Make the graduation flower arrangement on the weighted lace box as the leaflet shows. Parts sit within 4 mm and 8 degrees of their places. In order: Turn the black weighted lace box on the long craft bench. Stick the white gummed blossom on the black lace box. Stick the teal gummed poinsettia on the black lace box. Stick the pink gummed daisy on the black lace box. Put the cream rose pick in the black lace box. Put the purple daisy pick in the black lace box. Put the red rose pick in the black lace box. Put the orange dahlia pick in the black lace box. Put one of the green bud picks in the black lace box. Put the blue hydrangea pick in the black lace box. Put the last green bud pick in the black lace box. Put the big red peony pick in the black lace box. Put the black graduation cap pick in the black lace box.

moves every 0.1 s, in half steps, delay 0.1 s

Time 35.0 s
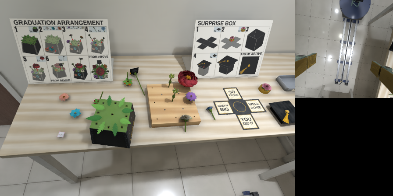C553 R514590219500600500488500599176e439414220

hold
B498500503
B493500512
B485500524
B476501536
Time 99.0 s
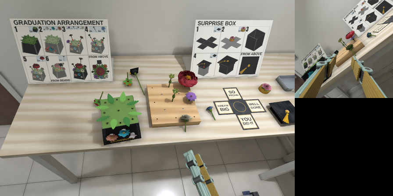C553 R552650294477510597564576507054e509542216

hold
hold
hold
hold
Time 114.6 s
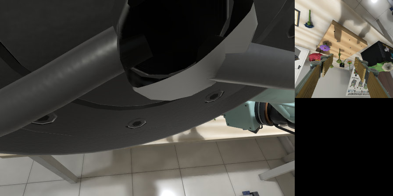C553 R555628344454571553420492441077e497504268

R571534585490500475504
R550532565491502479500
R531526544495502484500
R515516523
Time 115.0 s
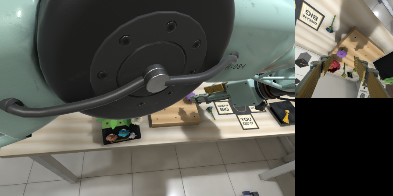C553 R567634358462581545421497439079e497519280

R505508510500504494497
hold
R500498500
hold
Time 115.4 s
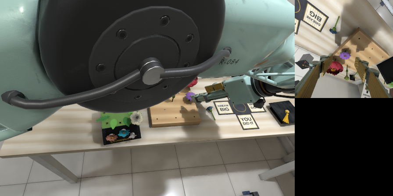C553 R568636360465582546420499440078e497519282

hold
hold
R490520507
R479540517
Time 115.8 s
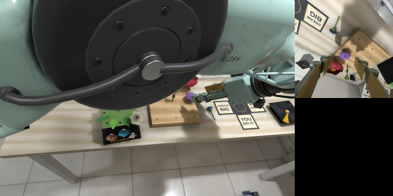C553 R568636360466582546420500440078e497518282

R474550524
R478544525
R483534521
R487530517
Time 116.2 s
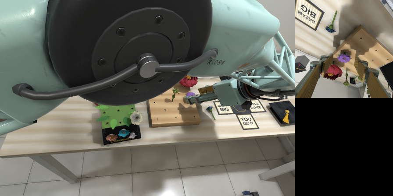C553 R564645364465582546420500440078e496521285

R493518512
hold
hold
R500500498500500500460
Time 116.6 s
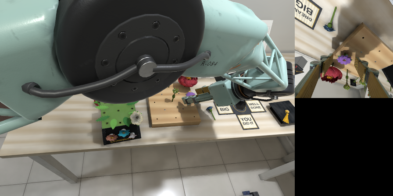C553 R562648366466582546420500440078e496523287

hold
hold
hold
hold
hold
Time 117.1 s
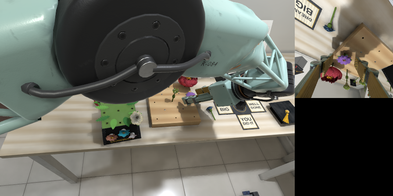C553 R562648366466582546420500440072e496522287

hold
hold
R502496502
R502482502
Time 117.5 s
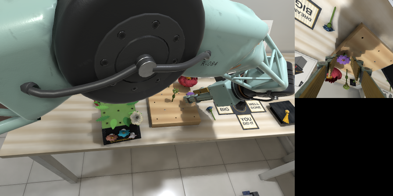C553 R562648366465582546420499440051e496522287

R502462500
R500440498
R500430496
R502444494
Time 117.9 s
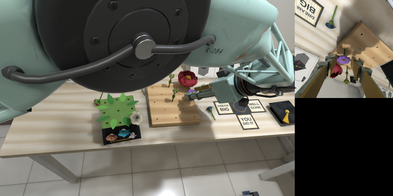C553 R562641366466582546420500440051e495518287

R504464496
R502482498
hold
hold
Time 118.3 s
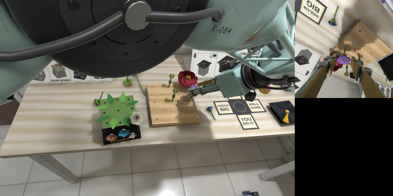C553 R563634365466582545420500440051e494512286

hold
R488478495
R473456486498500502500
R452434473494498502500
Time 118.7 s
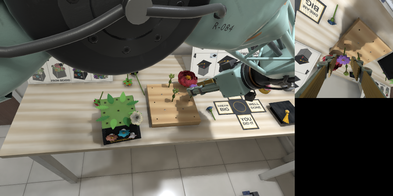C553 R561632365465582546420500440051e494511286

R436430464490492501500
R430438465484482495500
R438448470479474487500
R447464477475470482500
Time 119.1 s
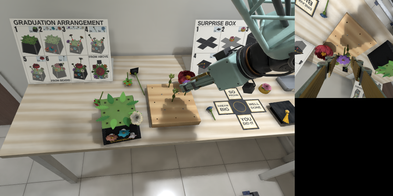C553 R549619358466585540423500436051e486488284

R453470479475468480500
R457474477475466480500
R458478475477466480500
R458480475479466481500
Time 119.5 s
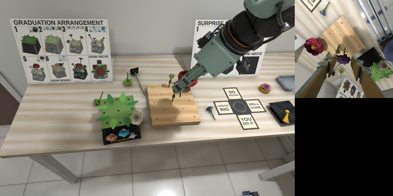C553 R539613353472594521439500421051e475472289

R455482477479466481500
R457480477479464481500
R457482477481464483500
R460484475481464485500
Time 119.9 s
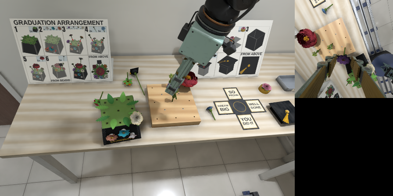C553 R530609348483598505459497409051e464459294

R459486477481464485500
R461484479483464485500
R459486479483462487500
R461488479483462487500
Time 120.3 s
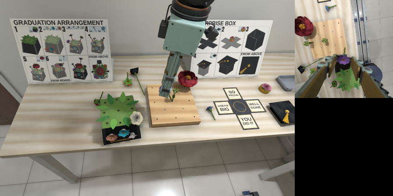C553 R522606343494599492482491402051e453449298

R461492479485462489500
R461492477485462489500
R463492478487462491500
R463494478487462491500
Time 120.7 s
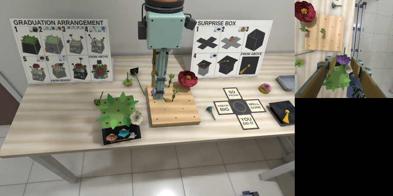C553 R514605339506598482508482402051e443441300

R463496480486462493500
R463494480486462493500
R463494480486462495500
R463494478488462495500
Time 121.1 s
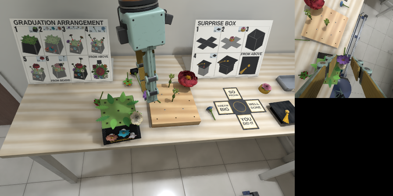C553 R507604335517596478533473410051e434435301

R463496478488462497500
R461496479490462497500
R461498479490462499500
R461502479490462499500
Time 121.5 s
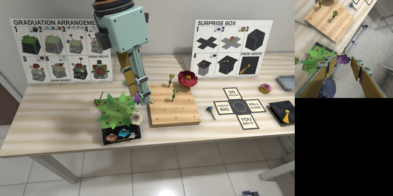C553 R499603330526594477556466424051e427429301

R461502479490460501500
R461504479490460503500
R461504479492462503500
R461508481494462504500
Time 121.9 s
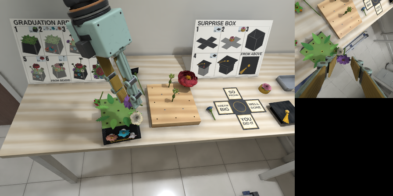C553 R491604326533592479575461446051e421425300

R459510479494462506500
R455512479492462505500
R453512477491462507500
R449514477493462508500
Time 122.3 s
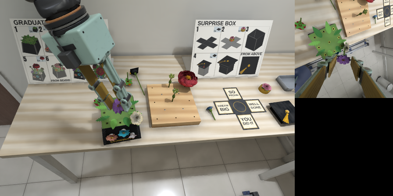C553 R482605322536592484587461471051e417422298

R448522475493464512500
R438538470491472513500
R434550468489482513500
R448550475491490511500
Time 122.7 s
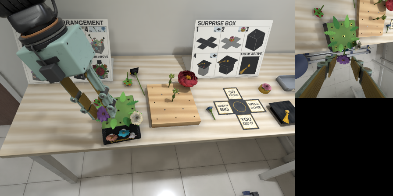C553 R471611317533593487594466494051e415420297

R467538484493496510500
R485520491495500508500
hold
hold
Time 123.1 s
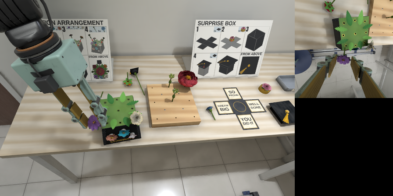C553 R464617314529594484596471499051e417424302

hold
R508508503
R514514505500498500500
R514518507
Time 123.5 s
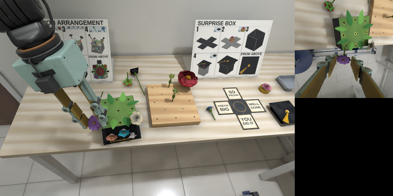C553 R465618314528595484596471499051e418425302

R509514509
R507514510
R507520510
R509524513
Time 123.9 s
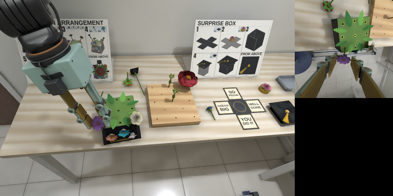C553 R467622316528595484596472499051e421428304

R511526515
R511524515
R509524515
hold
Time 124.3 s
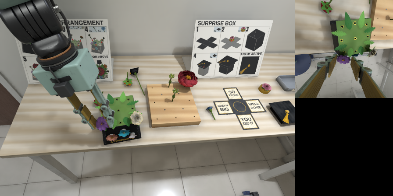C553 R469627318528595484596472499051e424432308

hold
hold
R502502500500500500514
hold
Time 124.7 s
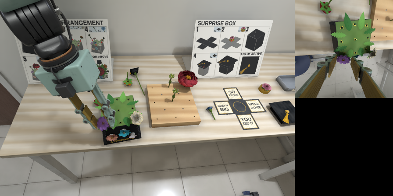C553 R469628319529595485596471499051e425434309

hold
hold
hold
hold
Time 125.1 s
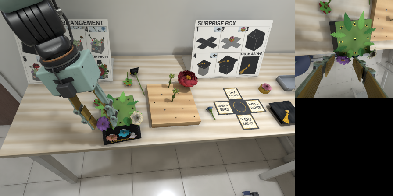C553 R470628319528595484596471499065e425434309

R498496502
R494478506
R489458511
R485448515502506498503
R483452519502514494493
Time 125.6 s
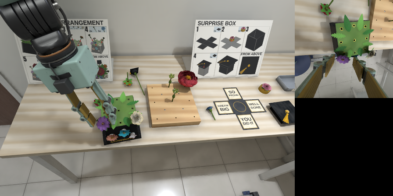C553 R469624320529595485596471499065e422431308

R478468525503524490500
R474484532505530486484
R473498540505534484500
R473504546507534484492
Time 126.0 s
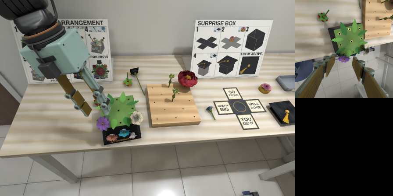C553 R464617325532593483592465484055e413426309

R470510554507534482500
R468516558509532483494
R468522562509532481500
R468526562511530481495
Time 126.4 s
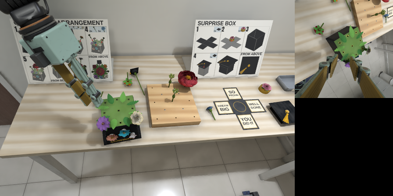C553 R458618336539590479581456460041e405431320

R466530566513530479500
R464530566513530479495
R464532562515528479500
R464536558515526479497
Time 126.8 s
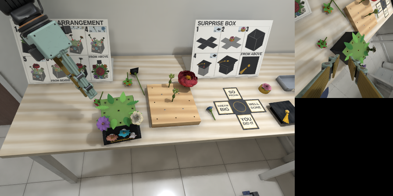C553 R451624349546585476562450440031e397440335

R467538550517526479500
R473540550519526479500
R479538543519528479500
R481536541519526479500
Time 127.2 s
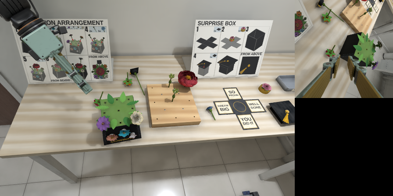C553 R445632360554580475541449424028e388450348

R488536537519526481500
R494534532521524481500
R498534524519524481500
R499528518519522481500
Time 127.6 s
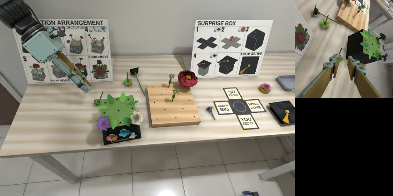C553 R442639368560576474517456412028e383461357

R501522512515516487500
R504514506511510491500
hold
hold
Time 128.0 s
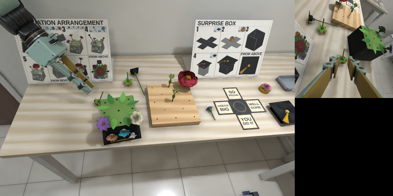C553 R443644370564572473501465407028e381469363

R500500498
R500500500500500500500
hold
hold
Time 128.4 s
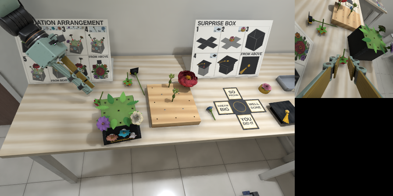C553 R443644370564572474500465406028e381469363

R516518495
R531534492
R537544488
R533538486
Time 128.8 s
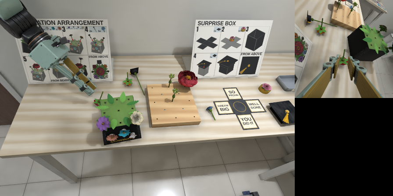C553 R446648370564572473500465406028e384472364

R529530486
R527526488
R516514493
hold
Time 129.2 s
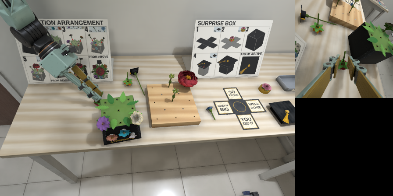C553 R452654367564572473500465406028e390478365

hold
R498500500502500498471
hold
R500500500500500500500
